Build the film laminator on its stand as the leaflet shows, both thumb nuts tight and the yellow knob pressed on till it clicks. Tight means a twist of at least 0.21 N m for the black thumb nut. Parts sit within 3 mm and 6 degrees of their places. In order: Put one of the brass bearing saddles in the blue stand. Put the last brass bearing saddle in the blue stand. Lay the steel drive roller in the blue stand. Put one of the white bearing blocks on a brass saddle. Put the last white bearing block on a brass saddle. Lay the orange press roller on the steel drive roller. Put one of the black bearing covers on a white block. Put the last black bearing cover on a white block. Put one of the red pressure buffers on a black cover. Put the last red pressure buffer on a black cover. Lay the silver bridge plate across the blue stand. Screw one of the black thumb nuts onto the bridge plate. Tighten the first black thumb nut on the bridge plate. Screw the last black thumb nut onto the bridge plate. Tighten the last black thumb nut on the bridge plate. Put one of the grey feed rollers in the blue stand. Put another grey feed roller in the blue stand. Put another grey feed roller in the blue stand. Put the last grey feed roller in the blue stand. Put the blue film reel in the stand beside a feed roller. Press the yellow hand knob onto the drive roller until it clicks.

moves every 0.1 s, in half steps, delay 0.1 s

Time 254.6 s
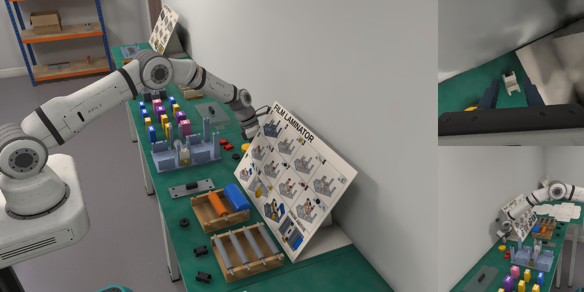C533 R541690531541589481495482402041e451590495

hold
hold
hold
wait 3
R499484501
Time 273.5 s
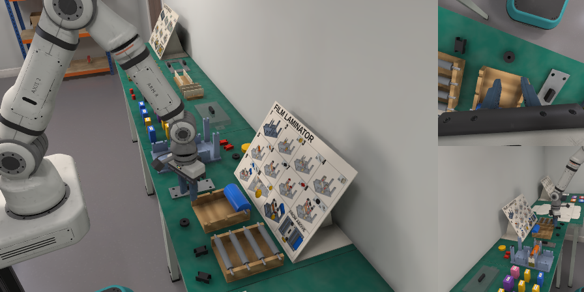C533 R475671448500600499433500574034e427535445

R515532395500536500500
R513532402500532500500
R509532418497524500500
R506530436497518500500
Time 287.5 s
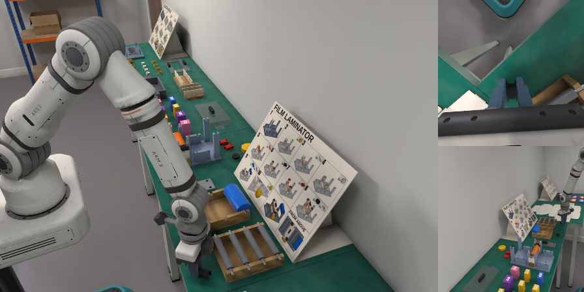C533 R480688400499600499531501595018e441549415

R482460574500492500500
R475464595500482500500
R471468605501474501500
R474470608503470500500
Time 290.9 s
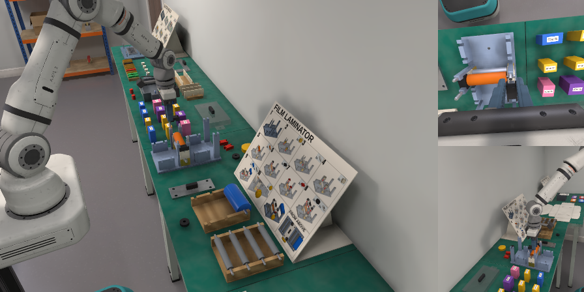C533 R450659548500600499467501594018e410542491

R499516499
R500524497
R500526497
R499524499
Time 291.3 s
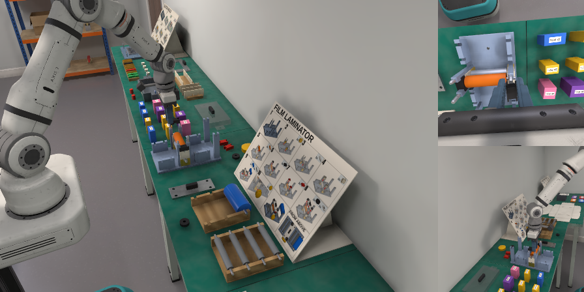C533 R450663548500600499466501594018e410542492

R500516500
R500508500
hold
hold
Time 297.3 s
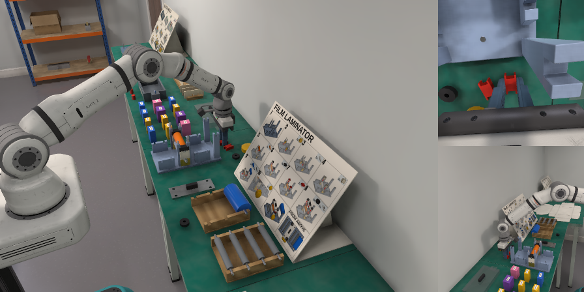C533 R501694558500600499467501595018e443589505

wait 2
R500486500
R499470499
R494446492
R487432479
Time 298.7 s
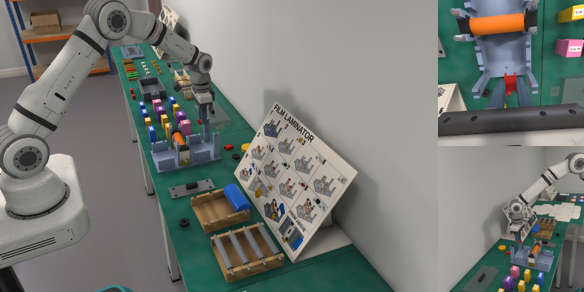C533 R479662547500600499467501594018e427554493

R404478511500500500500
R413486510
R428500509
R446510507
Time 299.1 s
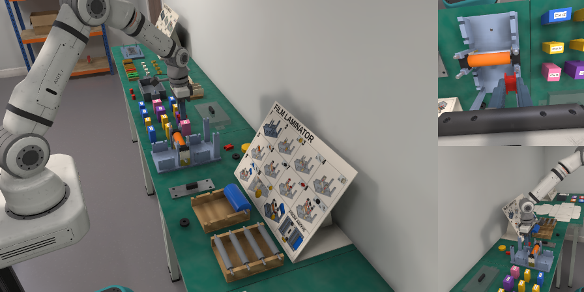C533 R462658548500600499467501594018e416545492

R469516504
R486514500
R496510502
hold
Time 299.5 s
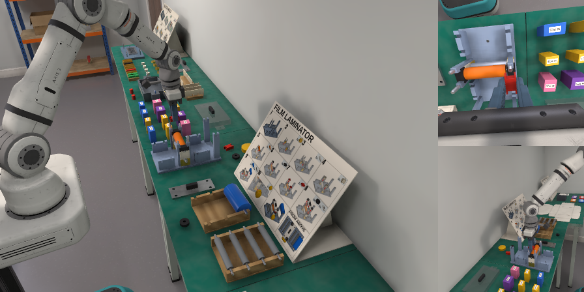C533 R455660549500600499467501594018e412544493

R500500500
hold
hold
hold
R500508500
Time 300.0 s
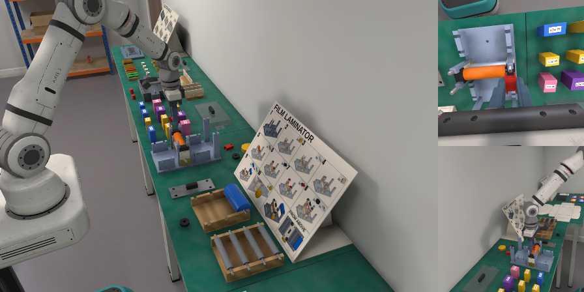C533 R455661549500600499467501594018e413544493

R500516500
R500524500
R500526500
R499522499
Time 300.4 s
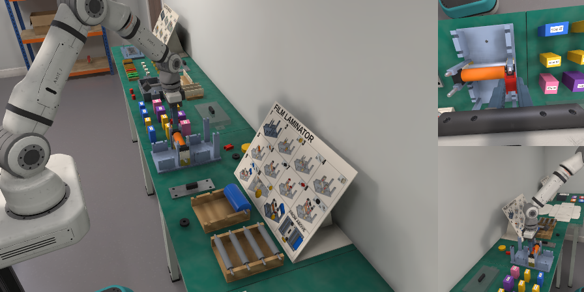C533 R455663549500600499467501594018e413545494

R499516499
hold
hold
hold
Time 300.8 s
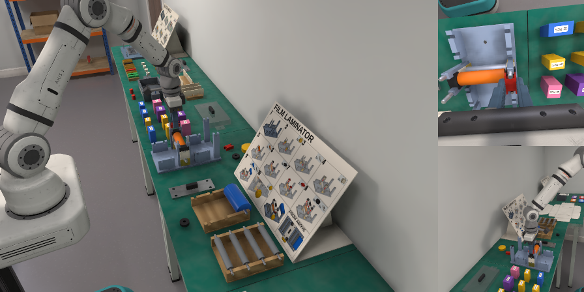C533 R455667549500600499467501594018e414547495

R501500501
R501502501
R500506500
R500510500
R500516500
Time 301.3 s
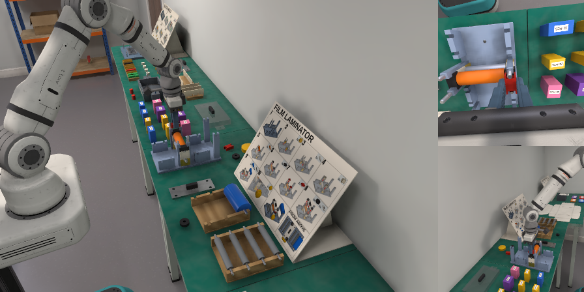C533 R455668549500600499467501594018e415547496

R500518500
R500516500
R500510500
hold
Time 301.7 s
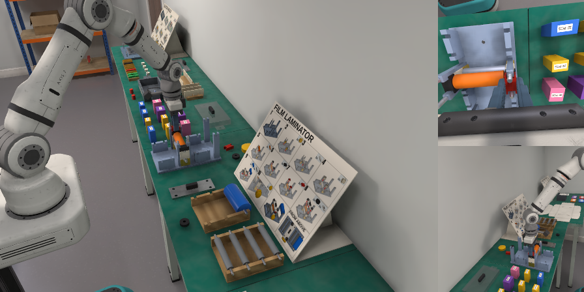C533 R455671549500600499467501594018e415549497

R500502500
hold
hold
R500502500500500500514
R500502500500500500510
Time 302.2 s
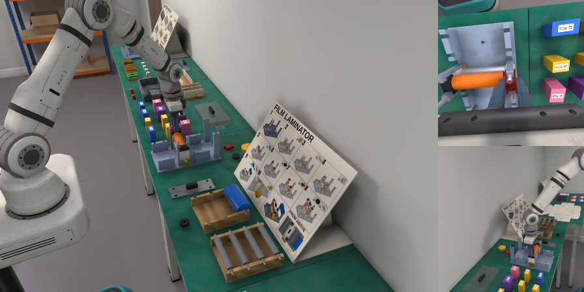C533 R455671549500600499467501594018e416549497

hold
R500498500
R500490500
R500478500
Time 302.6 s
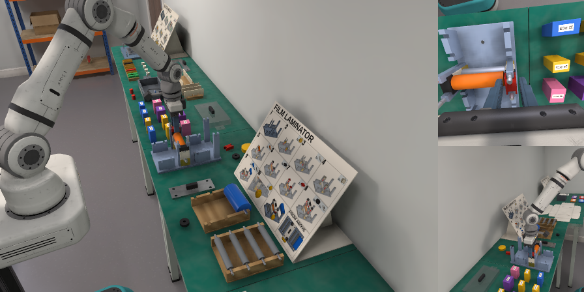C533 R455672549500600499467501594028e416549497

R500462500
R500446500
R508446500500498500500
R527460498
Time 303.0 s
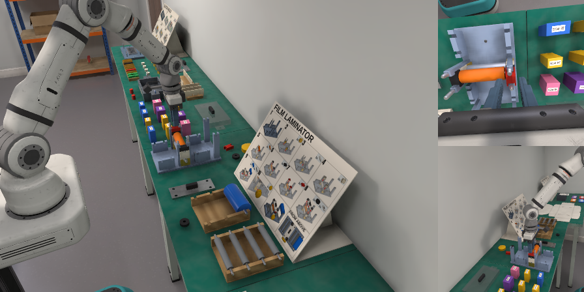C533 R455665549500600499467501594028e414546495

R551482496499496501506
R575500494499492501500
R590512489500490500500
R600516485501488499500
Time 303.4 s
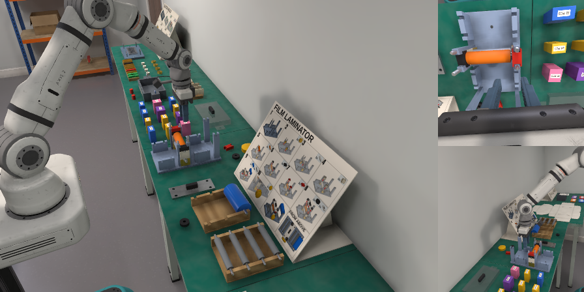C533 R464660549499600499463501593033e417547493

R604518484501486499500
R606518488500484500500
R605526495499484499500
R598538502499486499500
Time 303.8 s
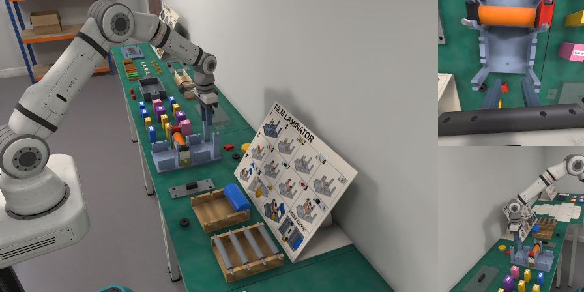C533 R488664546499600499453501588034e429556493

R584554508501486499500
R565566510501488499500
R543568510501490499500
R526560508
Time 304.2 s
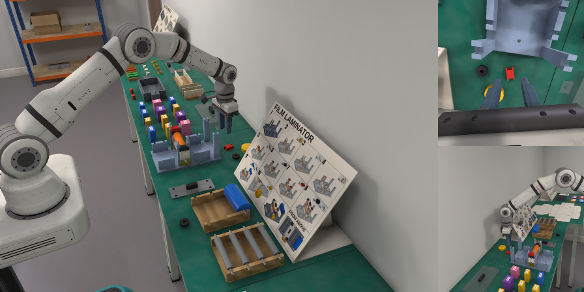C533 R504675548500600499445501584034e441572496

R511546505500496497500
R504530501
R499516501
R500506500
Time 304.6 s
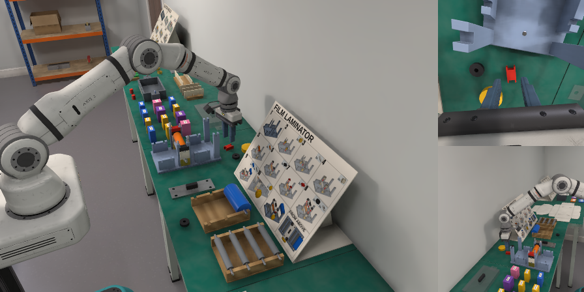C533 R506684549501600499443501582034e444580499

hold
hold
hold
R500512500
R500526500
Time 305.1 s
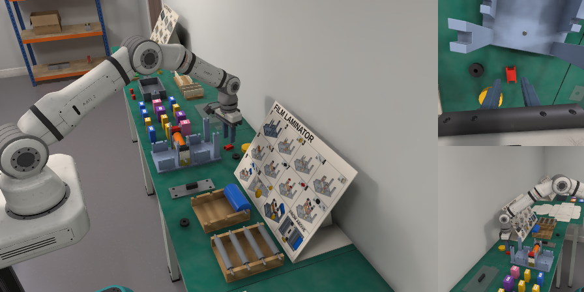C533 R506684549501600499443501582034e444581499

R500540500
R500540500
R499532499
R500520500
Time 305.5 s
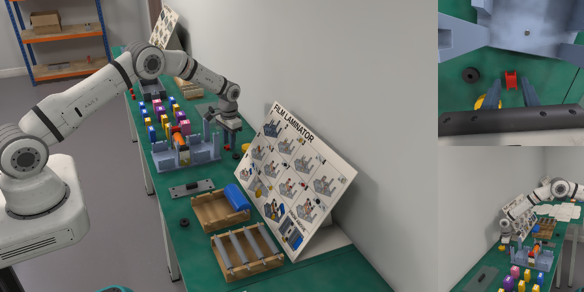C533 R506691549501600499443501582034e446585500

R500508500
hold
hold
R499498499501500501476
hold
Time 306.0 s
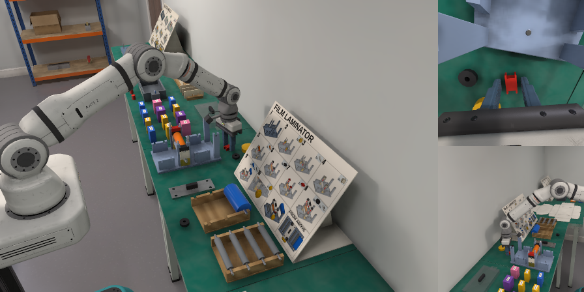C533 R506694549501600499443501582034e446586500

R500500500
hold
hold
hold
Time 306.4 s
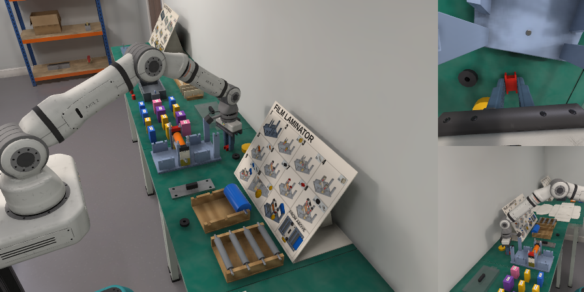C533 R506694549500600499443501582019e446586500

hold
hold
R500482500
R497462500
R482438499500504500500
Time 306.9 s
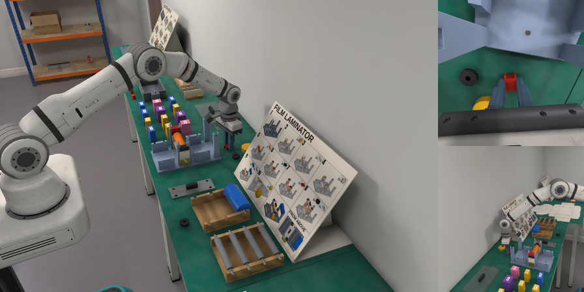C533 R507692549500600499443501582018e446586500

R460426495500508500500
R436422486499510499500
R417426474499512501500
R411432460499516501500
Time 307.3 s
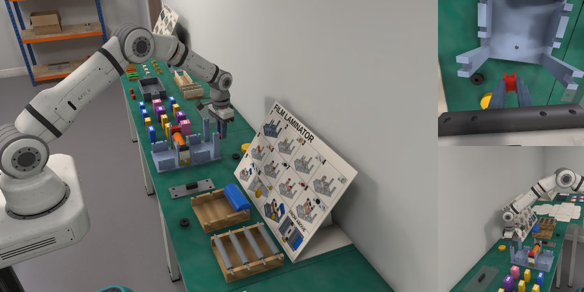C533 R499680547501600499447501585018e440572497

R414436448499518501500
R419438440499518501500
R422440434499516501500
R426446432499514501500
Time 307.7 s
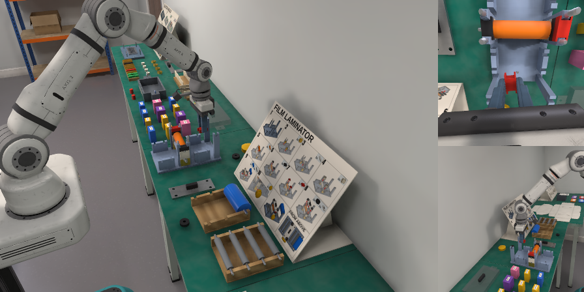C533 R480665536501600499459501591018e428552490

R431458434500512500500
R441478443499510501500
R454498456499506501500
R474512475
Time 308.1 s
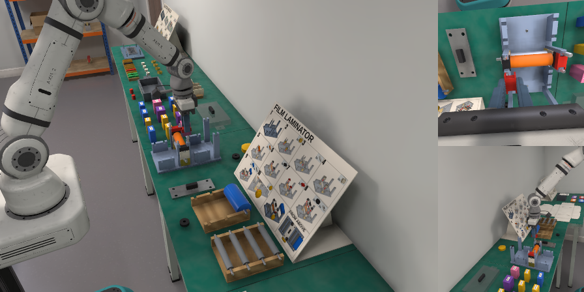C533 R467658523500600499466501594018e417538479

R487516488
R496512496
hold
hold
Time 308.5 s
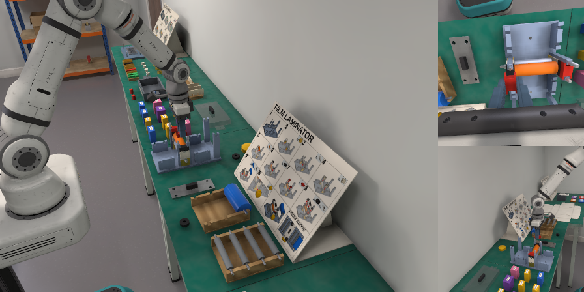C533 R464660521500600498466502594018e416537478

hold
R503508500501502499500
R503518500
R503526500
R501526501
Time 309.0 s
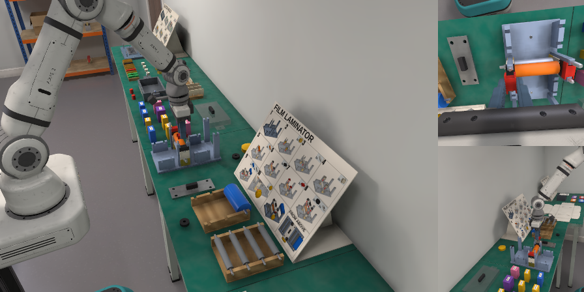C533 R464663521501600499467501594018e417538479

R500522500
R500516500
R500508500
hold
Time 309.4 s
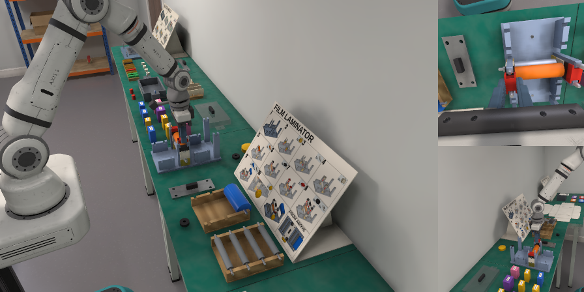C533 R465667521501600499467501594018e419540481

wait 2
R499500499
R499502499500500503500
R499504499
R501508499
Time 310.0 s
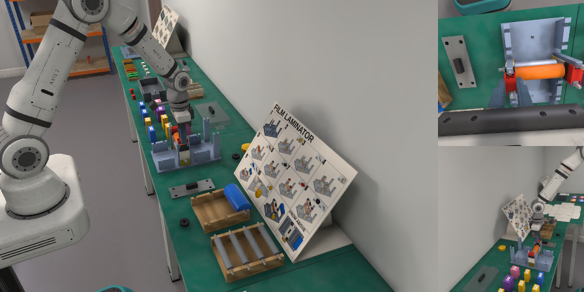C533 R464667521500600499467501594018e419540481

R501514499
R500518500
R500516500
R500512500
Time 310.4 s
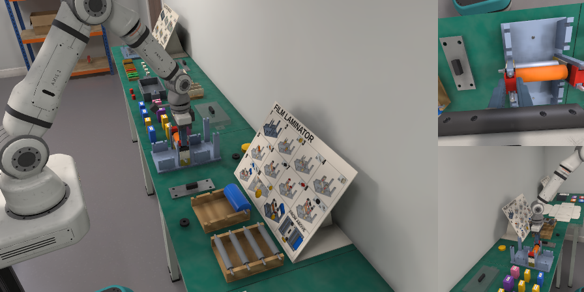C533 R464670521499600499467501594018e420542482

hold
hold
hold
R500500500500498500514
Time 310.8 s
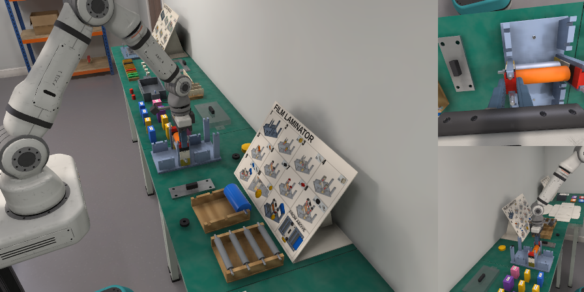C533 R465671521500600499467501594018e421542482

R500500500500498500510
R500500500500500500500
hold
R499492499
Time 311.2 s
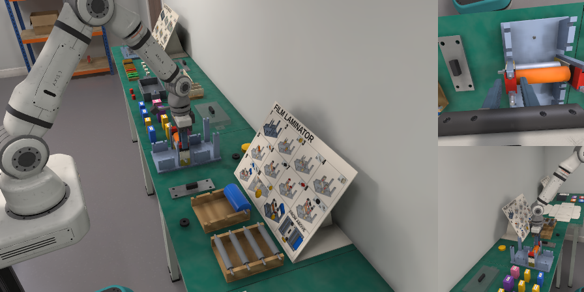C533 R465671521500600499466501594028e421542482

R499478499
R499462499
R499450499
R497454486
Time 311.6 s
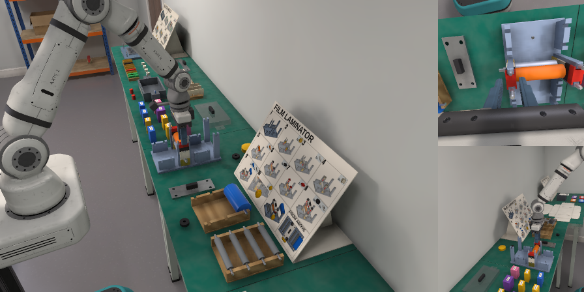C533 R464666521500600499467501594028e419540481

R498468465
R500492439500500500504
R507514421
R518534412
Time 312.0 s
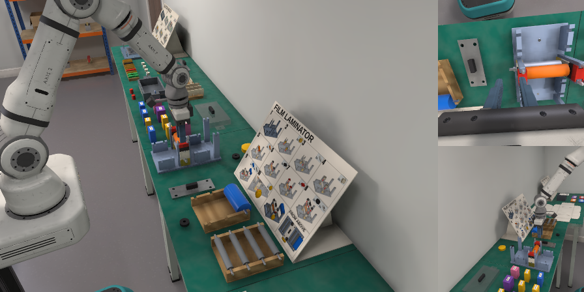C533 R464661512500600499467501594028e416536475

R533550413
R539558418499500499497
R535560426
R520558439
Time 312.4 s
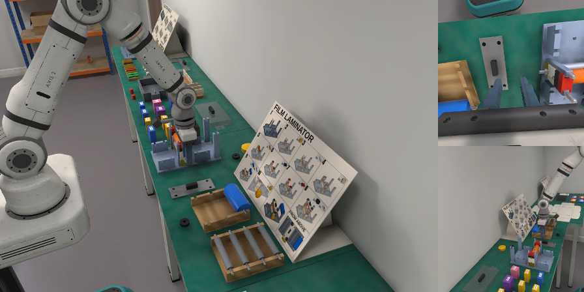C533 R470670497500600499467500594031e423538470

R509554456
R504544473
R501530487
R498516496
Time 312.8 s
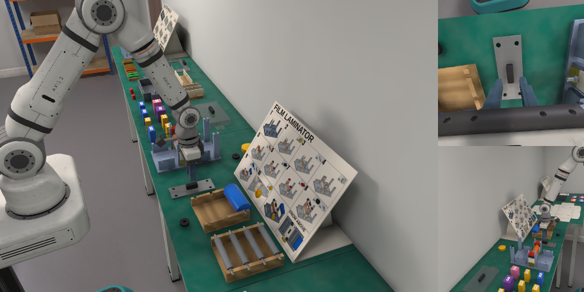C533 R473681487500600499467501594029e432543468

R499506499
hold
R500500500
hold
R500506500
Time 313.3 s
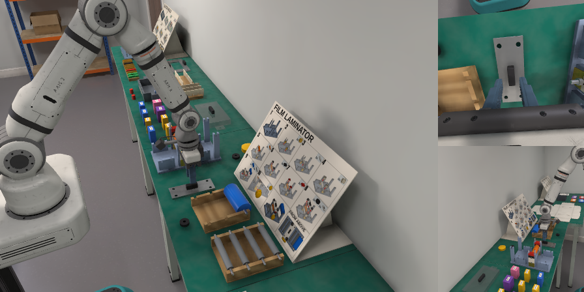C533 R473683486500600499467501594029e433544468

R500516500
R499528501
R500536503
R501534501
